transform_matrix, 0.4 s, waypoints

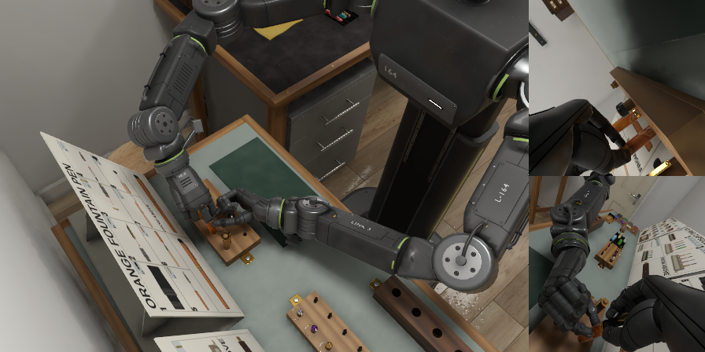R 572 -108 112, -9 4 -100, 9 100 3, 8, tips 13 29 105, 20 49 105, 5 49 105, -8 34 55, -18 33 50. L 556 -103 69, 96 -25 -14, 26 97 0, 0, tips 13 -30 105, 13 -47 106, 5 -37 62, -8 -34 56, -18 -33 50. Base. Camera 791 344 917, -37 -45 -81, -78 63 0
right matrix: -0.992 0.090 -0.089 0.572 0.087 0.995 0.041 -0.108 0.093 0.033 -0.995 0.112; gripper: 0.008; thumb: 0.013 0.029 0.105; index: 0.020 0.049 0.105; middle: 0.005 0.049 0.105; ring: -0.008 0.034 0.055; little: -0.018 0.033 0.050
left matrix: -0.135 0.256 0.957 0.556 0.033 0.967 -0.254 -0.103 -0.990 -0.003 -0.139 0.069; gripper: 0.000; thumb: 0.013 -0.030 0.105; index: 0.013 -0.047 0.106; middle: 0.005 -0.037 0.062; ring: -0.008 -0.034 0.056; little: -0.018 -0.033 0.050
base: 0.000 0.000 0.000

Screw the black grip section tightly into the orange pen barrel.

right matrix: -0.730 0.676 -0.102 0.572 0.676 0.736 0.039 -0.108 0.101 -0.041 -0.994 0.111; gripper: 0.000; thumb: 0.014 0.043 0.099; index: 0.019 0.042 0.102; middle: 0.005 0.043 0.102; ring: -0.009 0.034 0.051; little: -0.017 0.033 0.047
left matrix: -0.134 0.252 0.958 0.561 0.032 0.968 -0.250 -0.103 -0.990 -0.003 -0.138 0.069; thumb: 0.014 -0.036 0.104; index: 0.014 -0.040 0.103
